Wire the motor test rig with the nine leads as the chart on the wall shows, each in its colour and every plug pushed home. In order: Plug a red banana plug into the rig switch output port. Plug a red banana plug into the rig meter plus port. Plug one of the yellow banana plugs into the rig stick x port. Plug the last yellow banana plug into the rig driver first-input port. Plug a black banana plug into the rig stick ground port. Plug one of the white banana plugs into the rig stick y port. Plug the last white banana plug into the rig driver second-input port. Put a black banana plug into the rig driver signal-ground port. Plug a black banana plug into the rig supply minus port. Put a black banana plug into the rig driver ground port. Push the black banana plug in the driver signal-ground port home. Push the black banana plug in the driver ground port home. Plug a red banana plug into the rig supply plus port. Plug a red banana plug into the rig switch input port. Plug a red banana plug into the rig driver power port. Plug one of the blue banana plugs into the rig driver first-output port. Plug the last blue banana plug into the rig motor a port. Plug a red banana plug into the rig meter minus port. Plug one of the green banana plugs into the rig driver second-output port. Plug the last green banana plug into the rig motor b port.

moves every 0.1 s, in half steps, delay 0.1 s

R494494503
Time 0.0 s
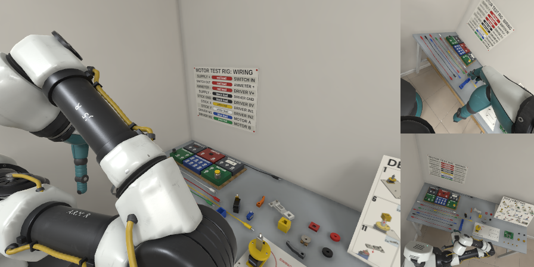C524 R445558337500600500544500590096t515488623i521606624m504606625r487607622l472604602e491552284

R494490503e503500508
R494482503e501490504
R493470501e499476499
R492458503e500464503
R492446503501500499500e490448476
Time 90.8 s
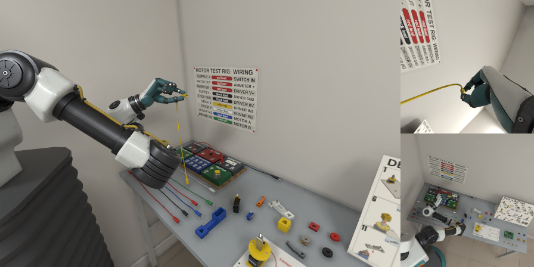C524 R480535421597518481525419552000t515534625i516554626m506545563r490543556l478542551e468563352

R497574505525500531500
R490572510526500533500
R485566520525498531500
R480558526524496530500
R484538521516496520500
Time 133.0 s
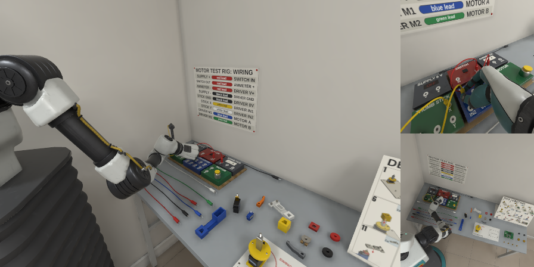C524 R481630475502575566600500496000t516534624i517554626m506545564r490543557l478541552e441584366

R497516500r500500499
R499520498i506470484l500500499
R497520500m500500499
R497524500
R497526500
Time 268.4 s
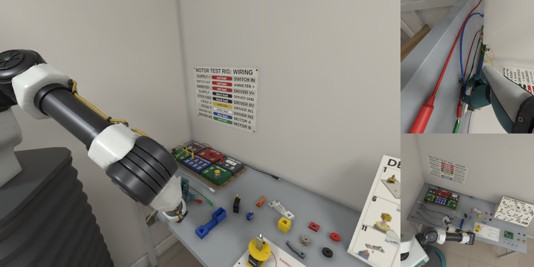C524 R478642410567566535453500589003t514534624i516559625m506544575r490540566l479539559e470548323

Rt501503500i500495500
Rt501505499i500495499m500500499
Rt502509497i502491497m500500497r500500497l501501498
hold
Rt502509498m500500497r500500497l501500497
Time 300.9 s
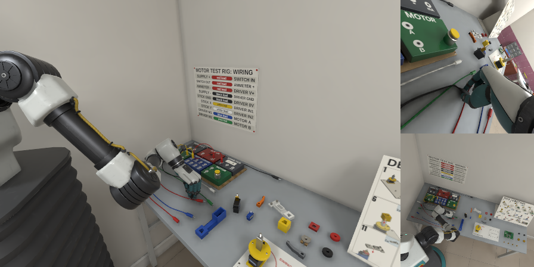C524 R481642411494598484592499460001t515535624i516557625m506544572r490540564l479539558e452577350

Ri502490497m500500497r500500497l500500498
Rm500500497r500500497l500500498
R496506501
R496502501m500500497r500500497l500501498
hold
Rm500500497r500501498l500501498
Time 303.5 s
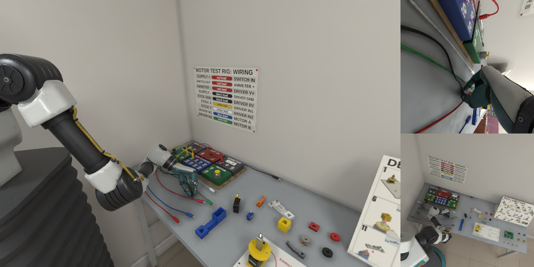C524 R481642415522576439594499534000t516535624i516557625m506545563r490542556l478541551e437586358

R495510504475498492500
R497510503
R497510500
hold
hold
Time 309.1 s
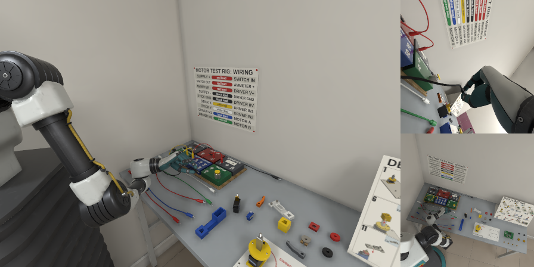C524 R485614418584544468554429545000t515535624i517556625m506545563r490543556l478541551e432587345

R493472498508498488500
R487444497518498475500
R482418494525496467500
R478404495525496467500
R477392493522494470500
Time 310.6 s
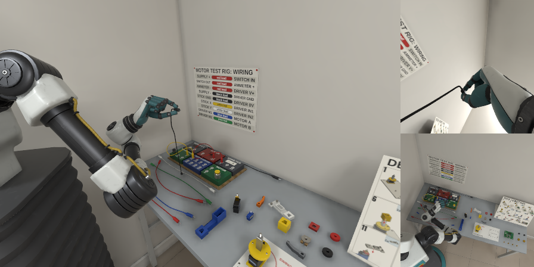C524 R473545415599515491516403518000t515535624i517556625m506545563r490543556l478541551e452576343

R491426502515490509500
R493488503515488519500
R493546503515488529500
R491578508515486534500
R487578513515484534500
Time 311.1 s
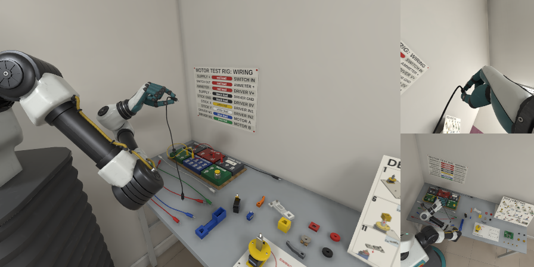C524 R471540415595530503529405507000t515536624i516556626m506545563r490543556l478541551e455575347

R482572522515482534500
R477568529515480534500
R472562538515480534500
R468558544513480536500
R465552546513480536500
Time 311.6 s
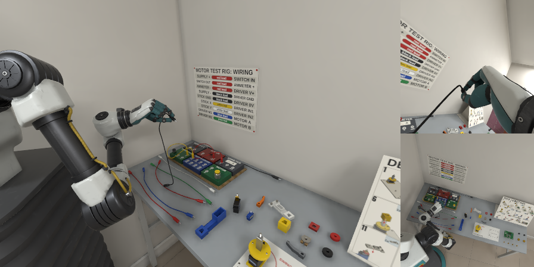C524 R466560423579556524557418502000t515536624i516556626m506545563r490543556l478541551e433586342

R465552549513478536500
R465554552515478534500
R467558555515480534500
R472560564515482534500
R478560574515482534500
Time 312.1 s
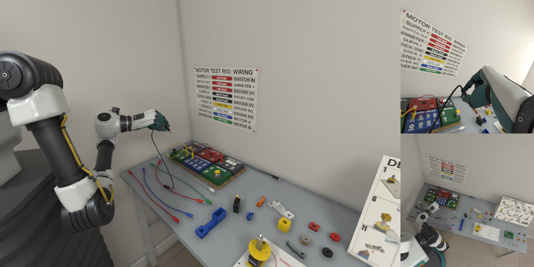C524 R457575437555572543578438505000t515536624i516556626m506545563r490543556l478541551e421590343

R488560587516486533500
R495560596516490533500
R503558603516494533500
R507556605516494533500
R510554605516496533500
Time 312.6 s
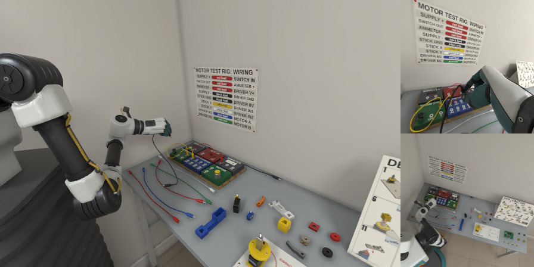C524 R456589458532576556591458505000t515536624i516556626m506545563r490543556l478541551e422590353

R512556604514496533500
R514564597512498534500
R512576585512498534500
R510592564510498535500
R507600538506498533500
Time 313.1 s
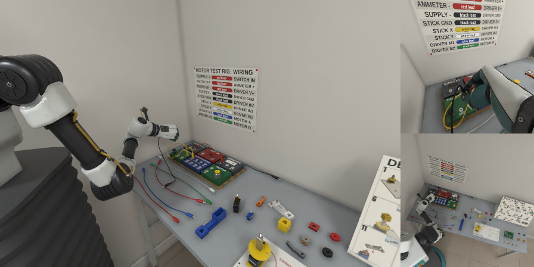C524 R458609484507575566599488504000t515536624i516556626m506545563r490543556l478541551e426588371

R504590515500500526500
R501570502496500514500
R499536498
R497514497t501510497
hold
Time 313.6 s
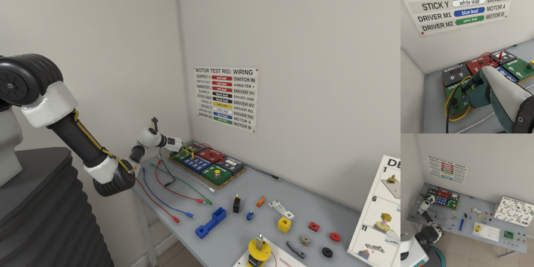C524 R459624486497576565600500504000t515536624i516556626m506545563r490543556l478541551e426588373

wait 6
R499496498
hold
R499496498
hold
hold
R500504497503500503500t502512496i502488496
R500512497505498503500t502513496
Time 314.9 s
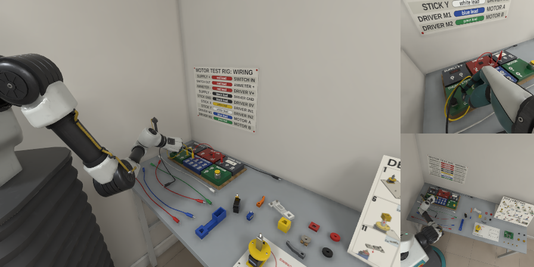C524 R459624485497576565600500504000t515536624i516556626m506545563r490543556l478541551e426588373

R502516496
R499514498
R499512498i501487495
R497510500
R497508500
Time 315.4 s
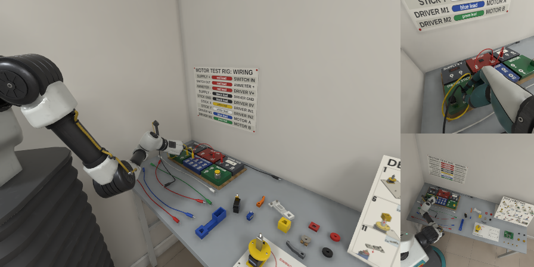C524 R459628485496574567600501505000t515536624i516556626m506545563r490543556l478541551e427588372

R497508500
hold
hold
hold
R499506498t501515495i503486495
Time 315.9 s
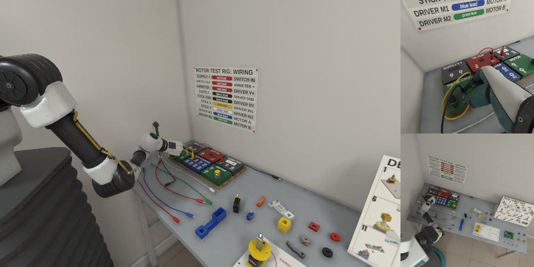C524 R459628485496574567600501505000t515536624i516556625m506545563r490543556l478541551e426588372

R499508498t501516494i503485494
R497510497
R497510497t501516495i502484494
R497512497
hold
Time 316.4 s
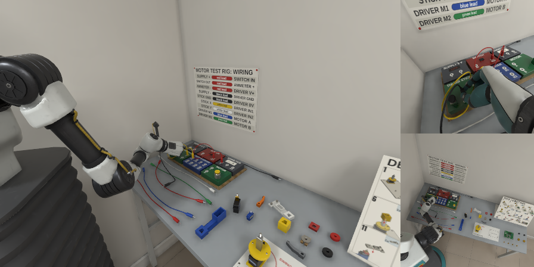C524 R459629485496573568600501505000t517536624i518556626m506545563r490543556l478541551e426588372

hold
hold
R499504496
R499498496t499514495i500485494
R500494497
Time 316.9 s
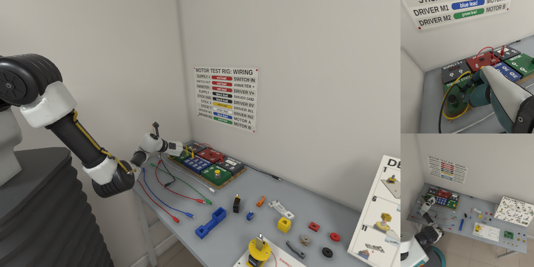C524 R459629485495574568600501505000t517537624i518556626m506545563r490543556l478541551e426588372

R499492498t499512496i500487495
R497490500
R497490500501500502500t501511497i502488496
R499492498507502502500
R499496496514502504500
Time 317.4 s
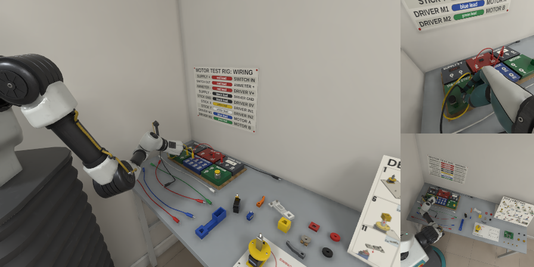C524 R459628485495574567600502505000t515536624i516556626m506545563r490543556l478541551e426588372

R499498496518500506500i502489496
R499500496518500506500
R500500497513500503500
hold
hold
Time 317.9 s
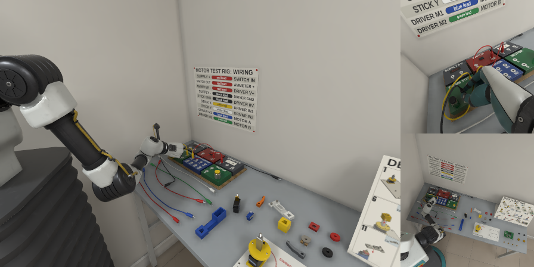C524 R459628485493565576600505505000t515536625i516556626m506545563r490543556l478541551e428588368

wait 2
R497498500
R497500500
R496504501t502512496i502488496
R497504500
R497504500
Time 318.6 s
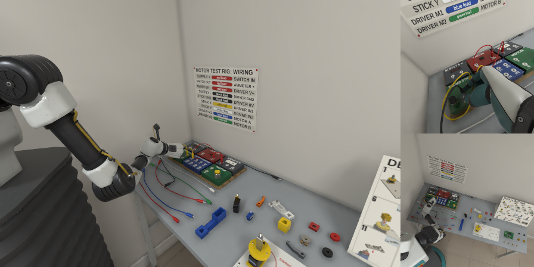C524 R459629485493565576600505505000t515536625i516556626m506545563r490543556l478541551e428588368

R499504498
hold
hold
R497498500
R497494500
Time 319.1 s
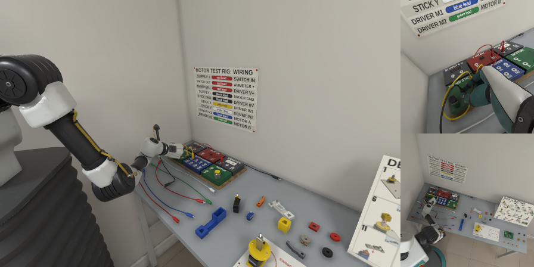C524 R459629485493564576600505505000t516536624i517556626m506545563r490543556l478541551e428588369

R497492500
R499492498502500499500
R500494497510500497500
R499498496519500495500
R499500496517500496500
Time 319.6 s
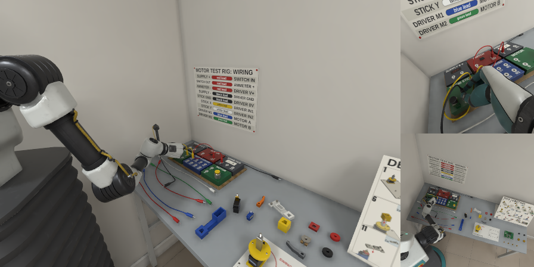C524 R459628485494562578600504505000t516536624i516556626m506545563r490543556l478541551e428588368

R497500497
R498500501
R497502500
R498504501
R499504498
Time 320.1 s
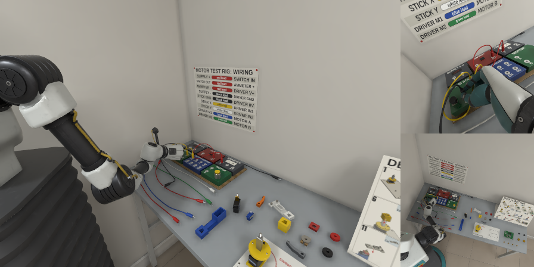C524 R459629485495557582600502505000t515536624i516556626m506545563r490543556l478541551e428588366

Rt501512496i502486495
hold
hold
hold
hold
R498500501
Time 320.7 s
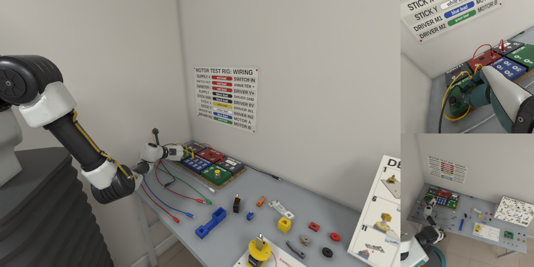C524 R459629485495557582600502505000t515536624i516556626m506545563r490543556l478541551e428588366

hold
hold
hold
R497502500
R497506500
R497510500
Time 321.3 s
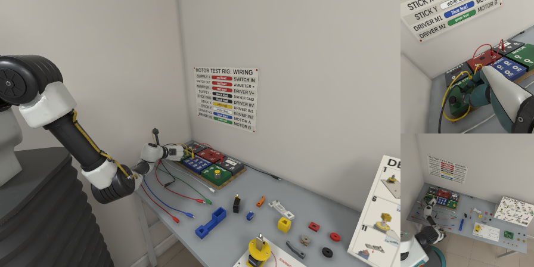C524 R459630485495557582600502505000t515536624i516556626m506545563r490543556l478541551e428588367

R497512500
R499512498
R497510500
hold
hold
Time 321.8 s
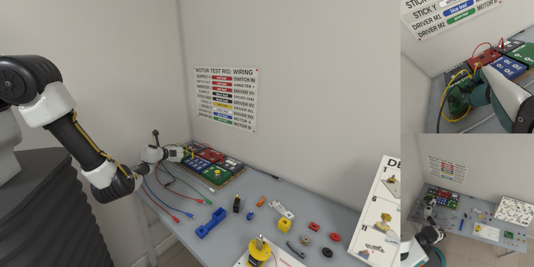C524 R459631485495557582600502505000t517536625i517555626m506545563r490543556l478541551e428588367

hold
R498510501
R498512501t499515495i502485494
R497514500i502485494
R497510503t500507498i501494498m500500501
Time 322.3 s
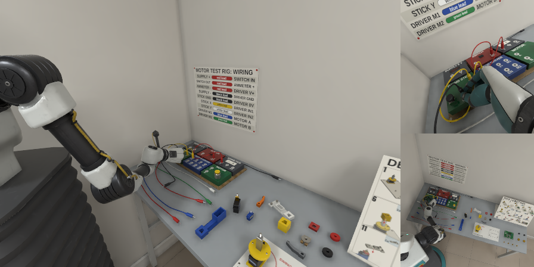C524 R459633484495557582600502505000t516539624i517552625m506545563r490543556l478541551e428589367

R497508505t501502499i500497499m500499503r500499502l501500502
R495508507m500499504r500499503l501499503
hold
Ri501495498m500500502r500500503
Rl500500501
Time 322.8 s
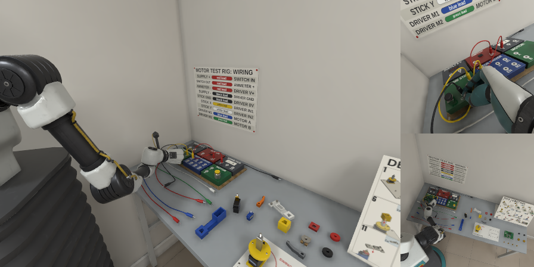C524 R459634484495557582600502505000t515541623i517552625m506544566r490541558l479541553e427589367

Rm500500501
hold
R498504504t501502500i501496499m500500501r500500502l500500501
R498500501t501495501i500504500m500500502r500500503l500500502
R497496500t500488502i498511501m500500505r500500504
Rt500487501i498514500m500500506r500500503l500500502
